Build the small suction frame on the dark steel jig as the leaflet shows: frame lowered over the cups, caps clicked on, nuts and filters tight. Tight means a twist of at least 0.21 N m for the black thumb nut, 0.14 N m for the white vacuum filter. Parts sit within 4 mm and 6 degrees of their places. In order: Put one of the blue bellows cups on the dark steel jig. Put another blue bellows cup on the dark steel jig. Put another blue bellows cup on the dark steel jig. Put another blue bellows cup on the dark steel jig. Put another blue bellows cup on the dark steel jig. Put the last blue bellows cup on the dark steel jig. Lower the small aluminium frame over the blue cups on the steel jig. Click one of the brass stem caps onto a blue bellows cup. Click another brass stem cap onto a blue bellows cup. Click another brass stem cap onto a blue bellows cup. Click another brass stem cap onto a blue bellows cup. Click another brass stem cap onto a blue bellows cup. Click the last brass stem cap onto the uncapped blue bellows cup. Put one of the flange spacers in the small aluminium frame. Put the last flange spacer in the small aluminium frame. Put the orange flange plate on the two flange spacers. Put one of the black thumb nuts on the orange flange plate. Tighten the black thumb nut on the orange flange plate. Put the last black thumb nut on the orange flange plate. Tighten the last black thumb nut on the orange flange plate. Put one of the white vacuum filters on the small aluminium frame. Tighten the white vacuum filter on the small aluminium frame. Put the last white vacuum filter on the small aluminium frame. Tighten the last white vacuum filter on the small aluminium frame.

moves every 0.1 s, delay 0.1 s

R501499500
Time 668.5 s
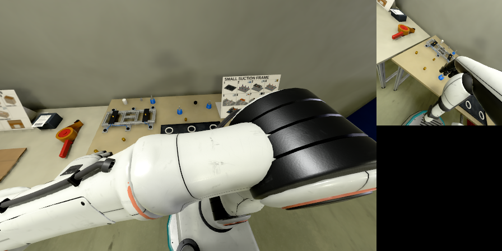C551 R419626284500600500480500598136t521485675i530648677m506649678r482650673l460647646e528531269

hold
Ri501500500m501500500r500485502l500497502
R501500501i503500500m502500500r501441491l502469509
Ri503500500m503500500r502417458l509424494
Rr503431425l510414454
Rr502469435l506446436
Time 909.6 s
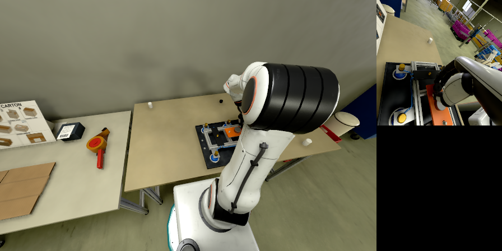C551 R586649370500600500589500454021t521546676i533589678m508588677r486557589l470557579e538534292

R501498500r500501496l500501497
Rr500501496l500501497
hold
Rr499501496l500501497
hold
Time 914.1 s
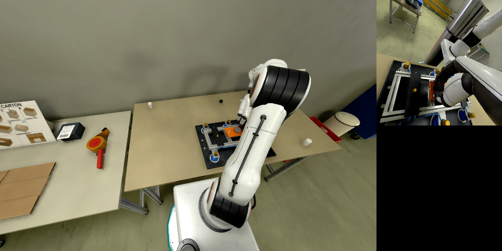C551 R587649370500600499472499404020t518545676i534586678m510588678r486558582l470558574e553546316

R500499500501502500500t506514497i499493498m499490497r500501499l500501499
R500499500501500500500t502505499i500498499m500497499r500501500l501500500
R499499500500482500500t500499500i500501500m500501500r500500501l500500501
R499500500500462500500t500499500i499501500m500501500
R499500499501453499500t500498500i499502500m500502500
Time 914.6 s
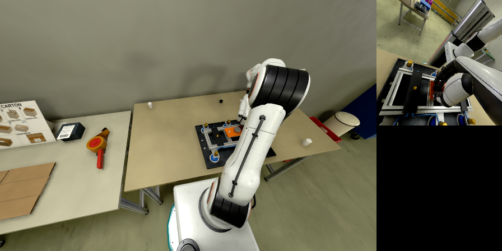C551 R587649370500600500498500400024t519544676i534588678m509589679r486559582l469559574e550544314

R499499499501451499500t499498500i500501500m500502500
R499498499500450499500t500494500i500506500m500507500r500499502l501499501
R499498499500454499500t501494500i500506500m500506499r500499503l500500503
R499499499500471499500t502497500m500504499r500499508l501497507
Rr500499507l500499505
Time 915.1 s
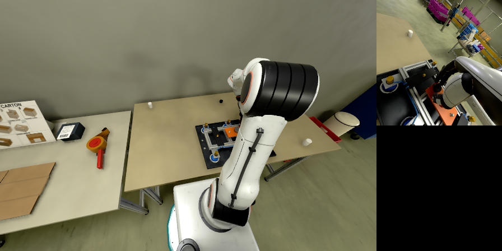C551 R587649370500600500571500429037t519537676i534595678m509596678r486557586l469558577e541536301

R500499500t502500500m500499500r500500506l500500504
Rt502503500i500497500m500497500r500500505l501499505
R500499499500500500500t501504500i500494500m500495500
Rm500495500
Rt500503501i500494500m500495500
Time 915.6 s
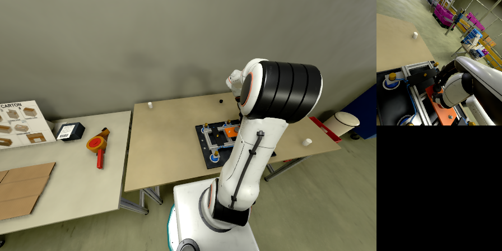C551 R587649370500600500572500430029t521541676i534591678m509592678r486557594l470556585e540536300

Rt500503501i500494500m500495500
Rt500504500i500494500m500495500
Rt500506500i500500499m499500500
Rt500506499i499496499m499498499r500500499l500500499
Rt501513496i499492497m499494497r500501496l500500497
Rt502519494i498488497m500490496r500500496l501500496
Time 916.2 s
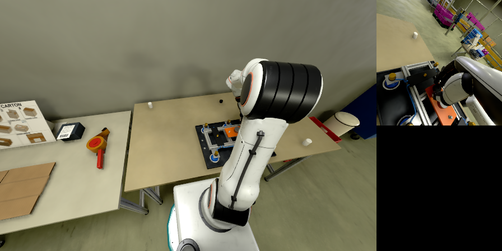C551 R587648370500600500572500430021t521545677i534587679m508588678r486557593l470556584e540536300

R500500500500503500500t502520493i498488496m500490496r500500496l501501496
R500499500500520500500i498488496r500500496l501501496
R501499500500538500500r500500496l501501496
R501499500500546500500r500501496l501501497
R500499499500547501500t507520495m499489496r500501496l500501497
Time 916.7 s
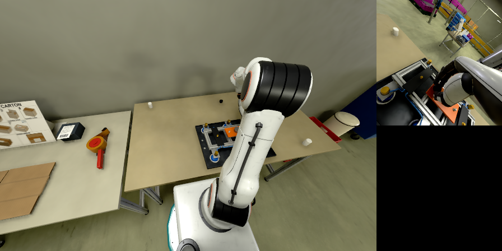C551 R587649370501600500532500405019t516546676i535584678m509589678r486557586l470557577e545541310

R500499499501548501500
R500499499501544501500t510519495m499487495r499501496l500501497
R499499499500527501500t512519495l500501497
R498499499500510501500t514519494i497491497r499501497
hold
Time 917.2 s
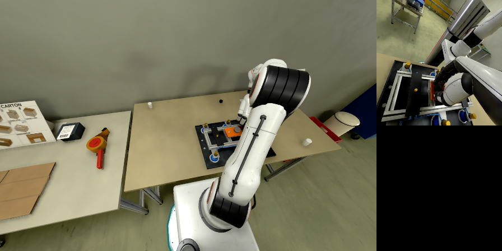C551 R587649371501600499472499404018t516546676i535582677m509589678r486558581l469559573e553546316

Rt512519494r500502499l500501499
Rt510517495i497493498m500487495
R498499499501501500500t504508498i499497499m500494498r500501500
R498498500501503500500t499500500i500501500m499500500r500499500l500499501
R498499500500489500500t499499500m500501500
R498499500500469501500t500498500i500502500m500501500
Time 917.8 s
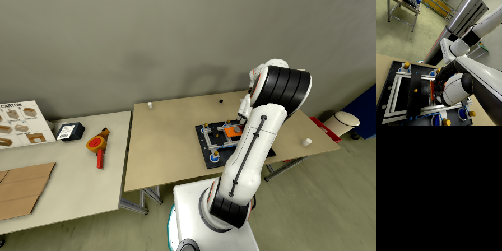C551 R588649371501600500472500404021t517545676i535583678m508591679r486559580l468559573e554546316

R497499500500457500500t500498500i500502500m500502500l501500500
R498499499500453499500t500496500i500503500m500503500
R498499499500452499500t502494500i500509499m500505499r500499506l501498505
R499498499500454499500t503495500i499511499m500503499r500499505l501498504
R499498499500467499500t503497500i499507500m500501499r500499510l501497505
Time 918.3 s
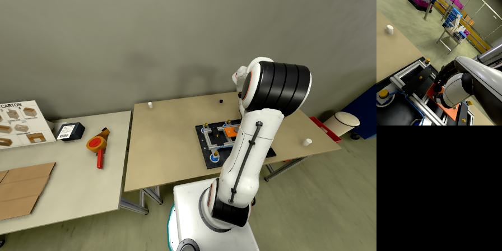C551 R587649371500600500556500417035t519539676i535594677m509596678r486558585l469557577e542538305

R499498499500485499500i499501501l501499506
Rr500500506
Rt501501500i499500500r500500504l500500505
Rt501504500i500496500m500496500
Ri500495500
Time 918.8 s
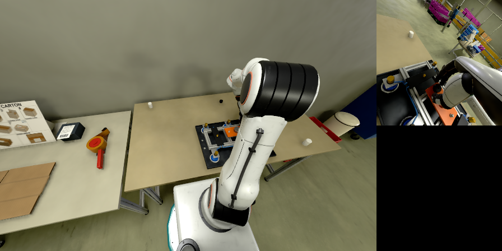C551 R587648371501600500566500425034t521539676i534595678m509595678r486557594l469555584e541537302

Rt500503500m500496500
Rt500503500i500495500m500496500
Ri500495500m500496500
Rt500503500i500495500m500496500
Rt500499500i500495500m501500500
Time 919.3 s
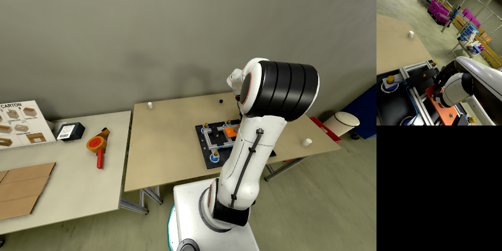C551 R587648371501600500566500425024t521543676i534587678m509589678r486557594l469555584e541537302

Rt500504499i499498499m500498499r500500499
Rt501512497i499495498m500495498r500500496l501501497
Rt501516496i498494497m499493497l501501496
R500499499500513500500t501512497i499494498m500494498r500500496
R500499499500531500500t501512497i499493498m500493498r500500496l501501496
R500500500500542501500t503513496r500500496
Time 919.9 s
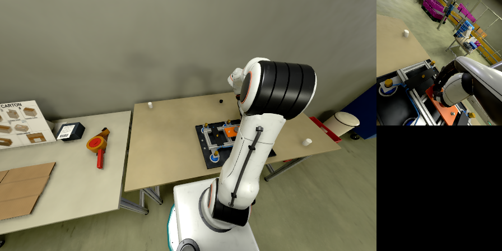C551 R587648371501600500548500412021t519545676i534585677m509589678r486557589l470557580e543539307

R500500499500544501500t505514496m499491496r500501496l501501497
R499500499500545501500t506512497i498496499m499490496r500501496l500501497
R499499499500544501500t508513497i498496499m499488496r499501496l500501497
R499499499500531501500t510515496i498493498m499488495r499501496l500501497
R498500499501513501500t508517495m499486494r499501497l500501497
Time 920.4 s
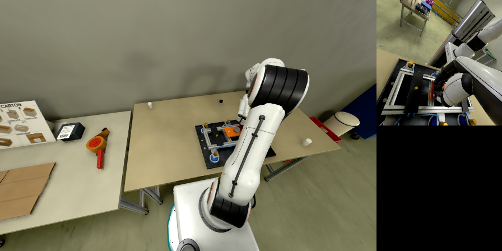C551 R587648371501600499474499403019t519546676i534582677m509591679r486558582l470559575e553546316

Rr500501497l500501498
Rm500485494r500502498
Rt507516496m500486495
R497499500t503507498i499498499m500494498r499500500
R498498500t500499500i500501500m499500500r500499501
Rm499501500
Rt500498500i500502500m499501500
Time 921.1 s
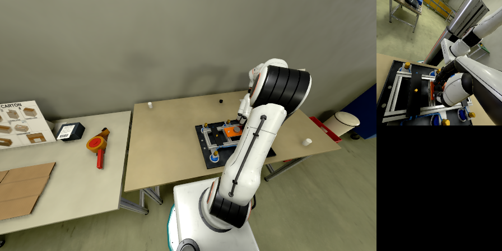C551 R587648371501600500472500404021t518545676i535583677m509592679r486559580l469560573e553546316

R497490499t500498500i500502500m500501499
R497479498500499500500t500496500i500504500m500503499
R498478504500493500500t502495501i499509500r500497504l501497504
R498486513500486500500t502499501i499506501m500499500r500498509l500498504
R497496522500482500500t502494501i499508501m500503500l501498507
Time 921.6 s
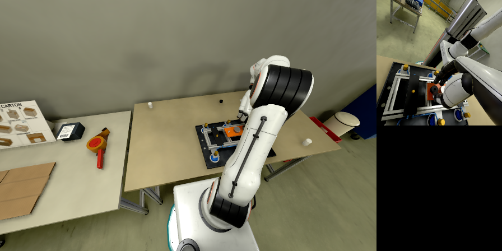C551 R586641373500600500478500403032t519541676i534591678m508596678r486557583l469558575e552545315

R496501527500481499500t501494500i500506500m501504500r500500505l500499505
R496504529500482499500t501494500r500500503l500500503
R496505529500482499500i500503500r500500503l500500502
R497506529501481500500r500500503l501500502
R496506530501481500500l501500502
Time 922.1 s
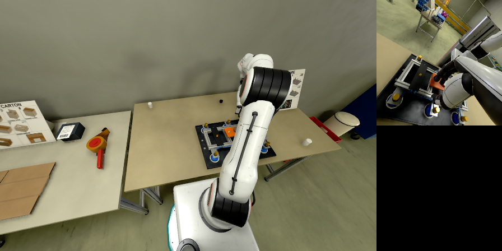C551 R584642388500600499512499401043t521534677i534599678m509599678r486557592l469557581e549552325

R495506530501482499500r500501502l500500502
R494506531501482499500l500499502
R495506531501481500500
R495506530501481500500
R495505530502481500500
